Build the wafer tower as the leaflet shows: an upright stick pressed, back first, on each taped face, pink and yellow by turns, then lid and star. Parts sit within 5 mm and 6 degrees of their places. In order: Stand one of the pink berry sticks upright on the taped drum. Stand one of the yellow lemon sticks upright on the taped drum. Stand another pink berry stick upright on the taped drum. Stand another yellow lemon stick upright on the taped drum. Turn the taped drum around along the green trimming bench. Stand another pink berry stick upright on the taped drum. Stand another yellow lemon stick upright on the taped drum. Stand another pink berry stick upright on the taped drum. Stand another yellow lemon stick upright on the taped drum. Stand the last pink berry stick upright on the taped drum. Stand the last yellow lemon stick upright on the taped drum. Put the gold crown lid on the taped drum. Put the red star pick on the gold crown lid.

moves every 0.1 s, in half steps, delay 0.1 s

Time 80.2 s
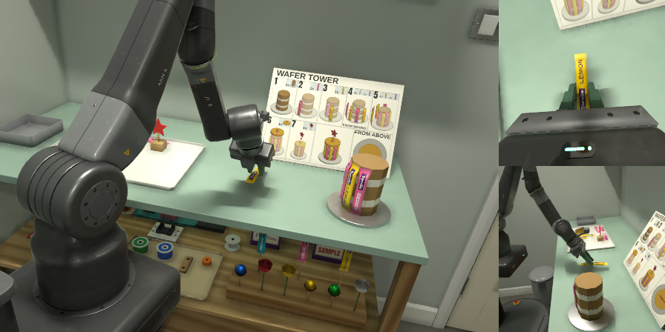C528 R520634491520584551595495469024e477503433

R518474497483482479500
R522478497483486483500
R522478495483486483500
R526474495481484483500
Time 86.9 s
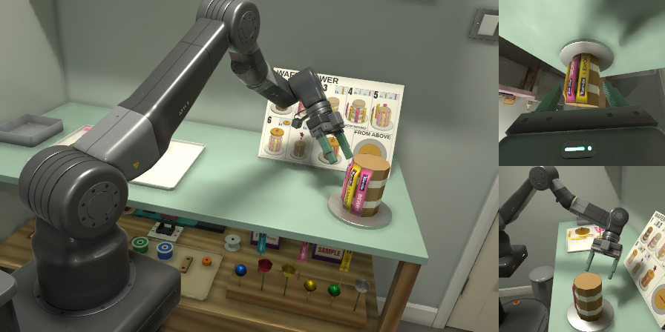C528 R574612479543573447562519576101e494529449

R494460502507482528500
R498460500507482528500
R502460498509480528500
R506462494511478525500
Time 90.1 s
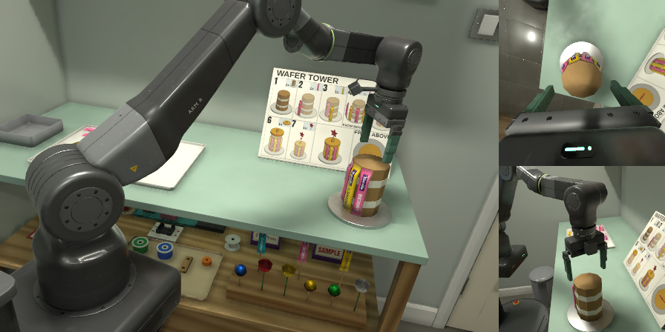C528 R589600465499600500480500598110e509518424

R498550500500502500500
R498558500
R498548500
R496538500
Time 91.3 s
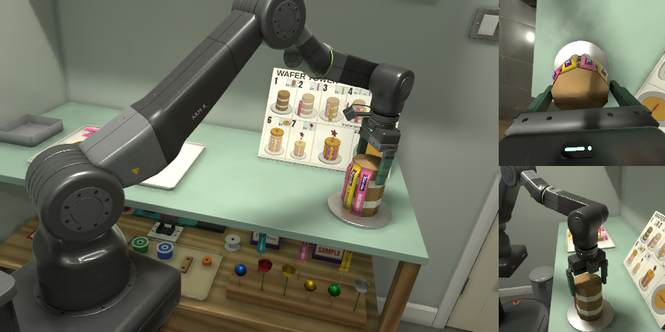C528 R589616466499600500481500598089e512523427

hold
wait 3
R488490501502506498500
R478484503502514498500
R464480508500518498500
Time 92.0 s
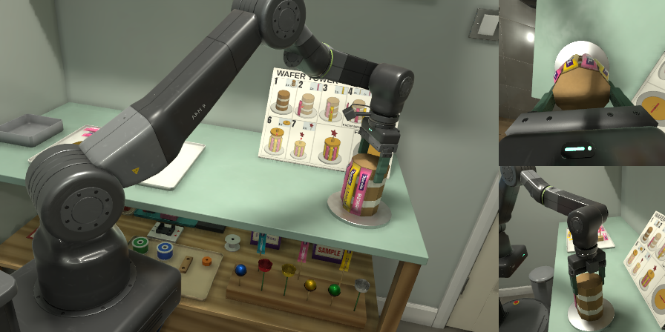C528 R588615466500600500484500599089e511521426

R453478512498522500500
R439482517498528502500
R431486517500532502500
R423488518500534500500
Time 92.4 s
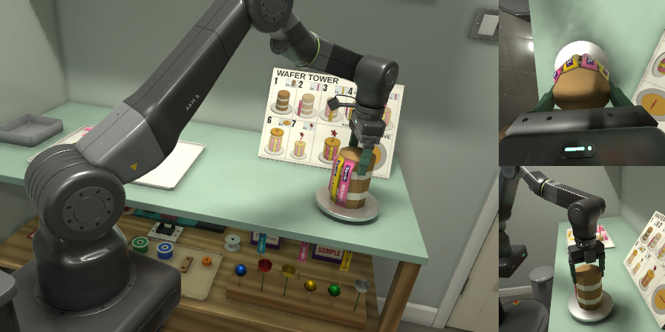C528 R577612469499600499503501600089e503514426

R417490518498534500500
R415490526498534502500
R417492530498536502500
R415492528498536500500
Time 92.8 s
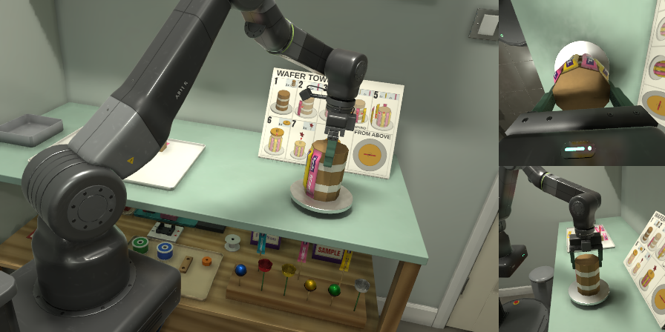C528 R559611474499600499530501595089e492507427

R413494522500536500500
R413494518500536500500
R413496518500536500500
R411494522500536500500
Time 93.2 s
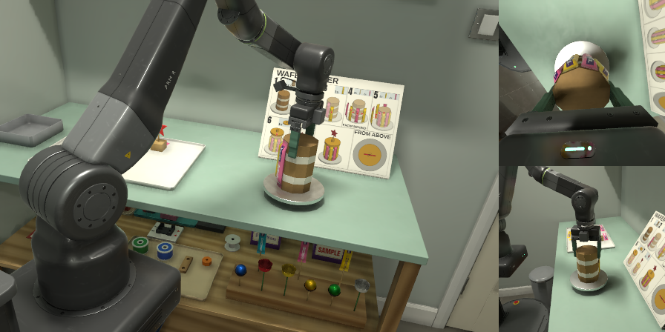C528 R540610479499600499555502583089e481501427

R411492524500536500500
R411498524500536500500
R411502524502534500500
R413506526502534500500
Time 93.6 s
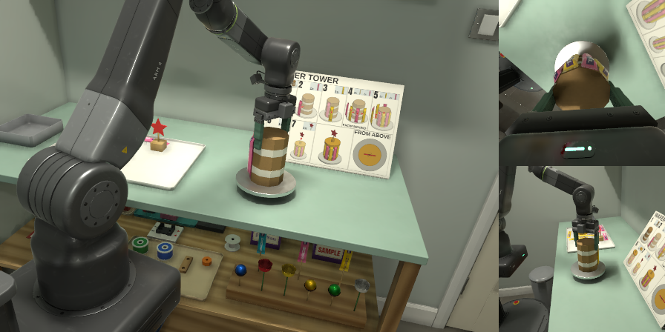C528 R521610485499600499576501565089e471498428

R417504526502534500500
R427506524502530500500
R439506517500526500500
R452510510500522500500
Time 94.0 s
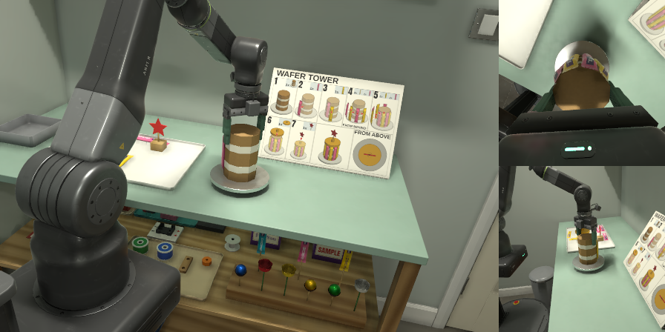C528 R504612491500600500589500545089e463497429

R464512506500518500500
R480508501500526500500
R494500500500540500500
R500496498500560502500
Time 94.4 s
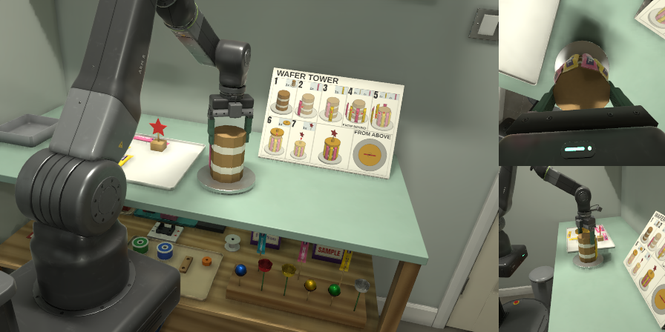C528 R497615492500600500597500526089e461497430

R500494498500574502500
R500494498500566500500
R500496498500546498500
R500500498500524500500
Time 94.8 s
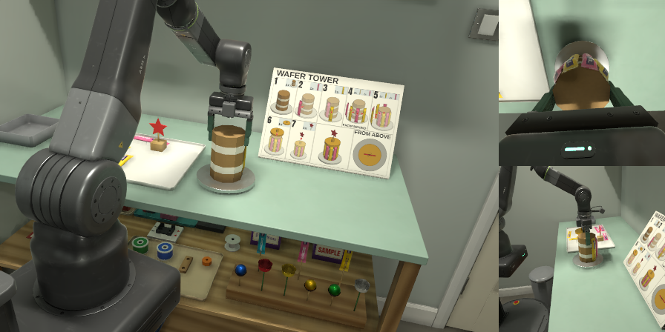C528 R497614492500600500597500475089e461497430

R500504498
R502504498
R500504498502500500521
hold
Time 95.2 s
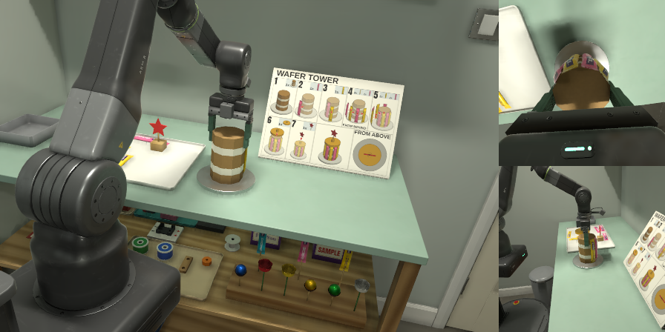C528 R498615492500600500596500472089e462497431

hold
R500500498498500500500
hold
hold
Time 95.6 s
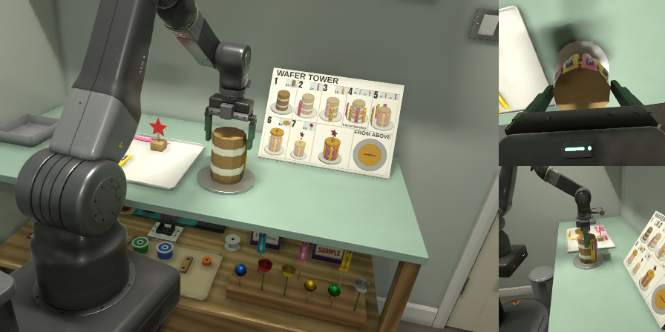C528 R498616492500600500596500471110e462497431

hold
hold
R500500498
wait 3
R500486498
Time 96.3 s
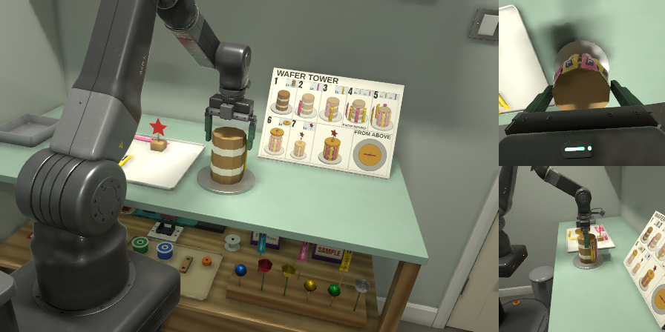C528 R498616492500600500596500471110e462497431

R500472496
R500456496
R496446498
R476450507498490498500
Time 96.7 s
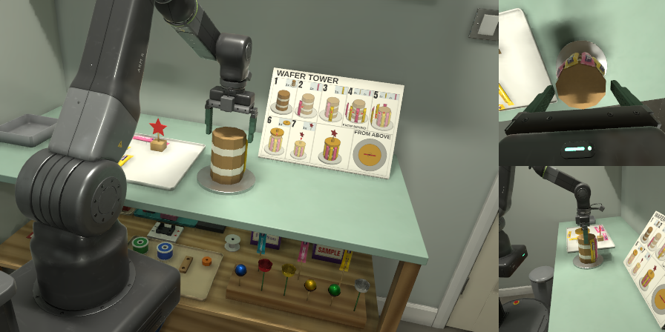C528 R498607492500600500596500471110e460494426

R455462518496478496460
R433474527494470494460
R421484532492466492460
R416494534492464492500
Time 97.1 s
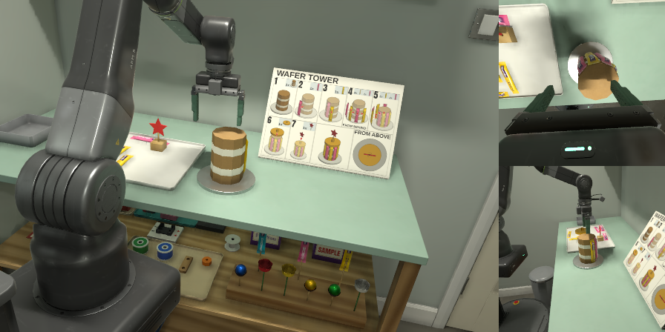C528 R484601497505600496600495492092e453494427

R416498534494464494460
R415502532494466494463
R417504530494466494500
R417510532494464494500
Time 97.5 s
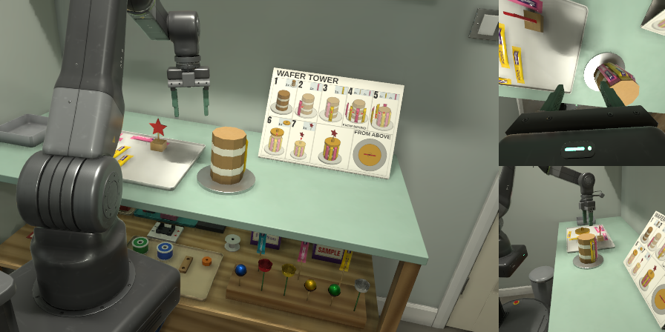C528 R463602506512599492597490523060e443496432

R418512534492464494500
R420512536492466494500
R420510538494466494500
R420512536494464494500
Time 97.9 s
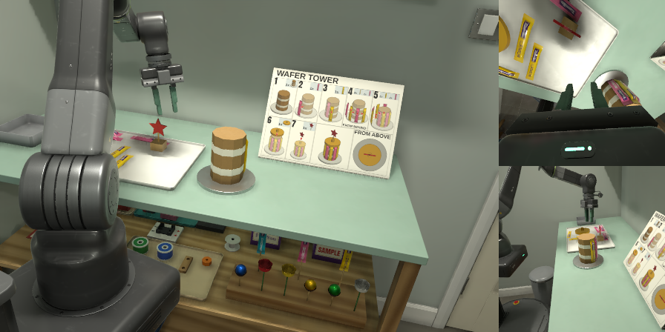C528 R447605513519598490588488545033e433502439

R422514534494464492500
R420520536494466494500
R416522538494466494500
R416524540494464494500
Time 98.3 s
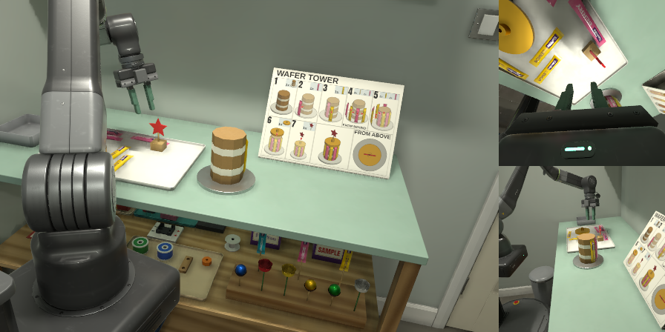C528 R429609522526596491572486568033e421510446

R420522538494464494500
R422522536494466494500
R422522536494466492500
R422526536492464492500
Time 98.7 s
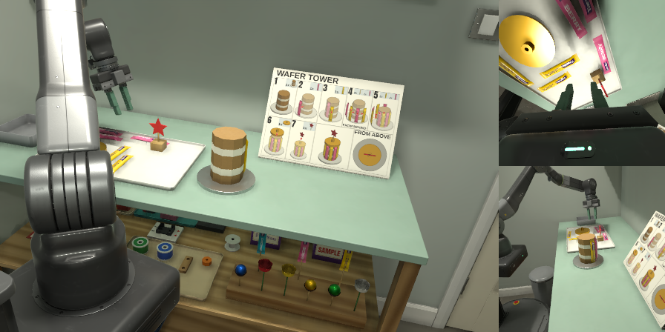C528 R411614531534594494550488585033e409521452

R420530534492464494500
R422534534494466494500
R425536532494466494500
R435536531494468494500
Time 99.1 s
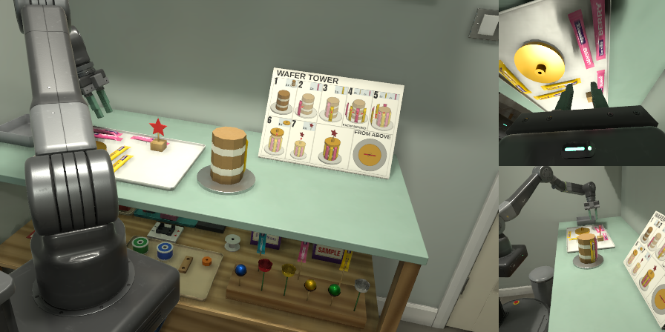C528 R393622538540592498525492596033e398537457

R445536529496472496500
R463536522498480498500
R479532513500488498500
R492520504
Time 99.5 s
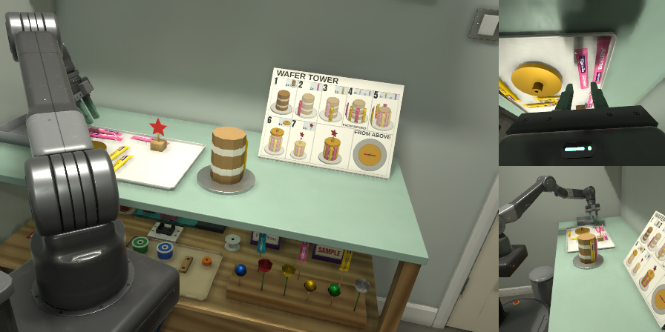C528 R384630544542591502509494599033e391550460

R496508500500498500500
hold
hold
hold
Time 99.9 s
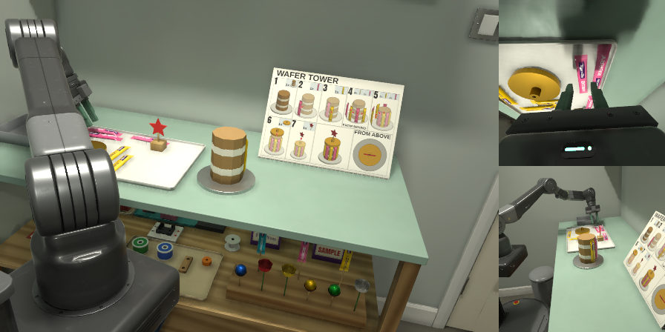C528 R384631544542591502508494599033e391552461

hold
hold
R504496498
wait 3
R512520497500502500500
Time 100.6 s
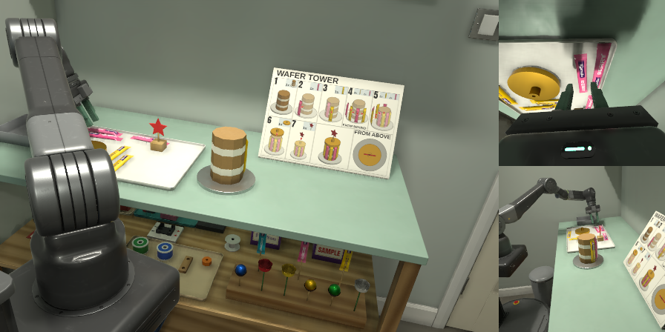C528 R384631544542591502508494599033e391551461

R524540497500504500500
R524542499
R516530499
R512520497
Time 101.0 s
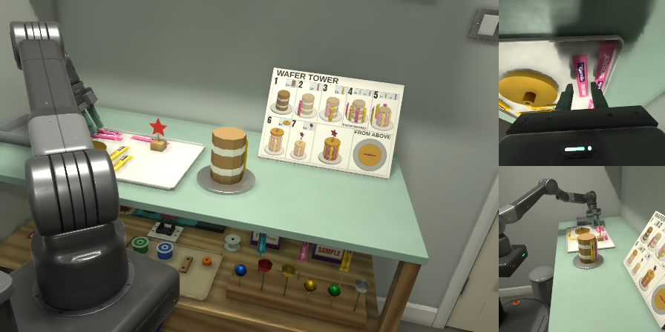C528 R388639544542591501510494599033e392554462

R508510498
hold
hold
R502498498500500500485
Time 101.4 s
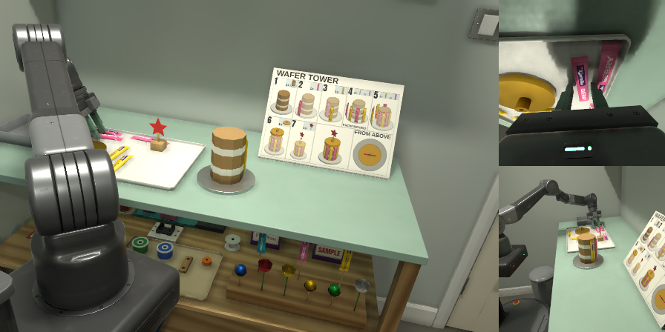C528 R389641544543591501510494599033e393554463

hold
hold
hold
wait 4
R510480500508498500500
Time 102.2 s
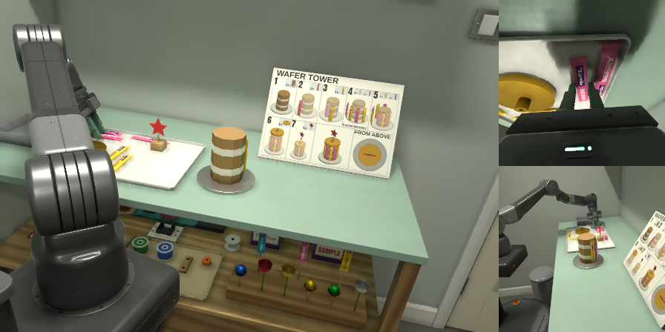C528 R389641544543591501510494599023e393555463

R520462503516498497500
R534446498520496497500
R550444494524494495500
R566436493528494497500
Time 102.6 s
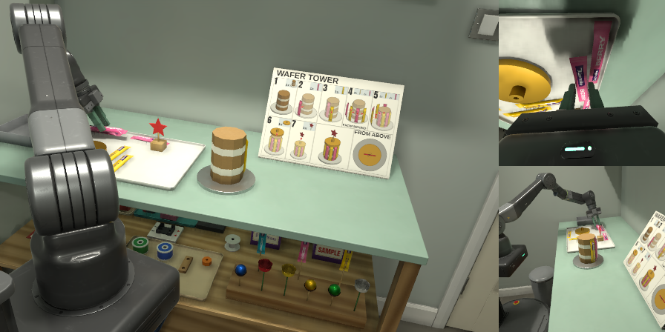C528 R396631545544588515507480598023e397538458

R578434494530492499500
R586434494530490503500
R590440490530490507500
R590446488529490511500
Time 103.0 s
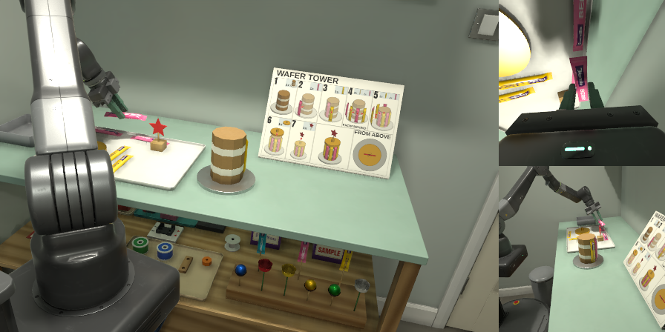C528 R415618543541583538501458591023e410517448

R587452486525490513500
R589454482523492515500
R591454478523492519500
R591460474521494523500
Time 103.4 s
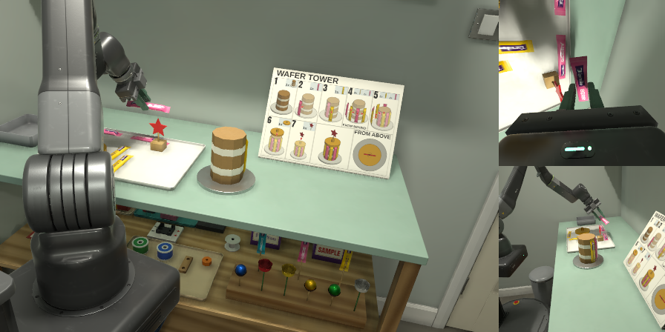C528 R434608540528579555501442582023e426503439

R591466472519494525500
R591470468517496525500
R590472466515498525500
R575478472511498521500
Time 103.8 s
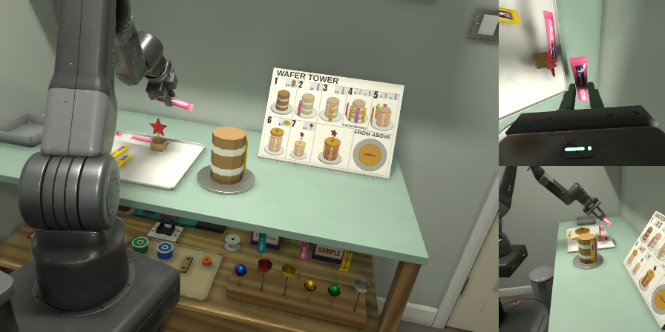C528 R454601534512574566511433574023e443495430

R555484479509498516500e549488482
R545488482505500514500e543492484
R545492480505500516500e535494486
R559486475507500520500
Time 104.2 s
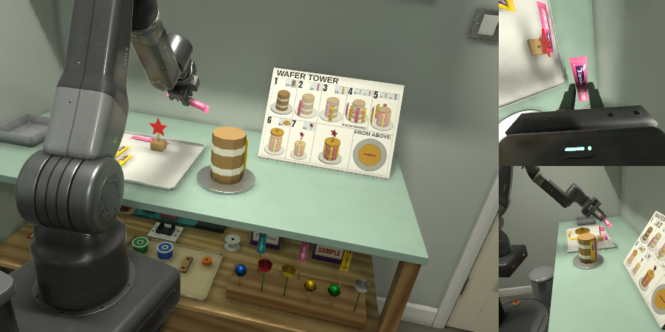C528 R466599530502572569519432570023e452493426

R578480462507500526500
R590480454505500530500
R592488450506498532500
R588496450504498534500
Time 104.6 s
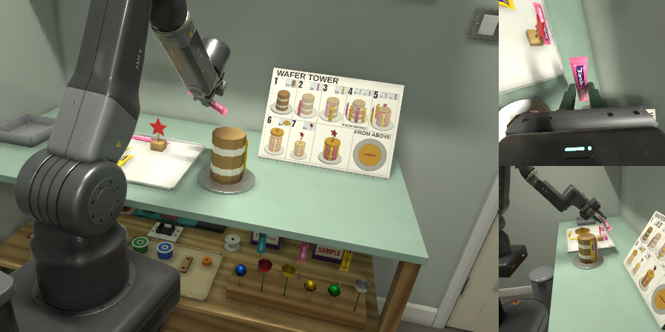C528 R484595521487567573533434567023e465492420

R584500450502498534500
R582504446498496534500
R579510440496494534500
R577516438494494536500
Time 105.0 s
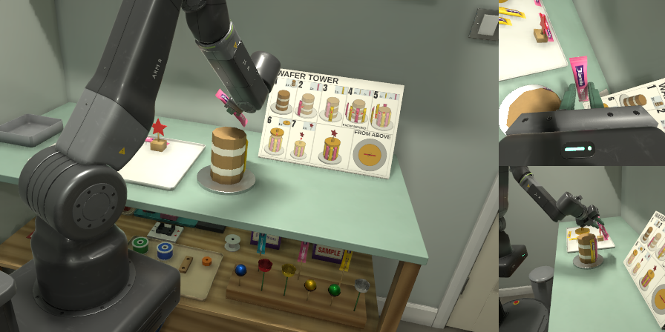C528 R503597509468562571548446569023e482496417

R571522441494492536500
R563528441492490534500
R555534439488488533500
R543540444485486531500
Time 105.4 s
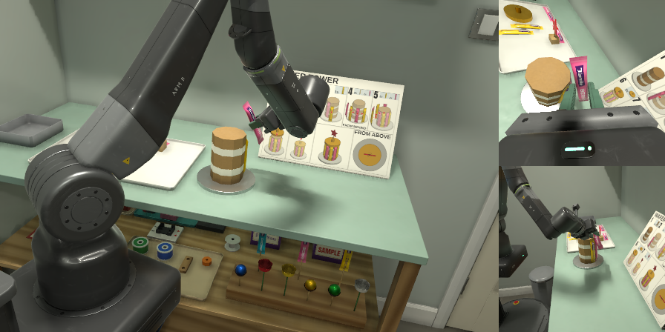C528 R517603496447556564555465576023e501506415

R530546453485484531500
R512550463485482529500
R495552472485480525500
R481544483487480523500
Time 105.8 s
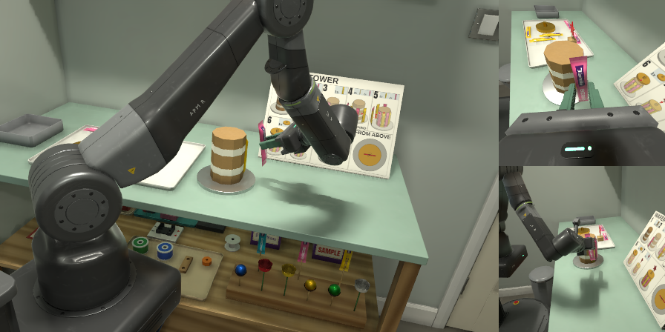C528 R521614487428549549549486586023e516520417

R476534491489480519500
R476526497489482515500
R476522499491484512500
R478516501494488506500
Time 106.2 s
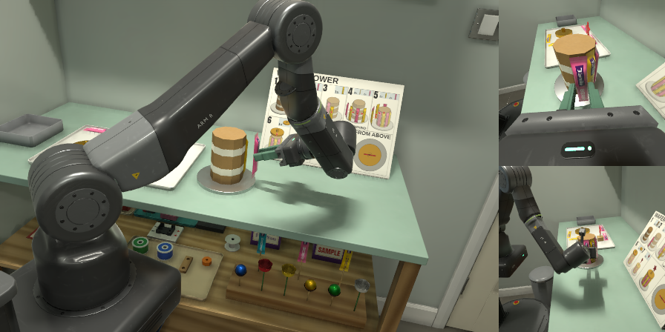C528 R517621486416543535538499593023e520529423

R482508503498496502500
R486502503
R490500502
R494500502
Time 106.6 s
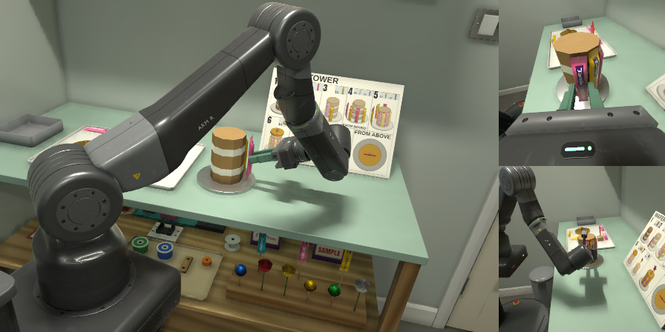C528 R514622487415542533536500593023e520530425

R496498500
hold
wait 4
R494500500
hold
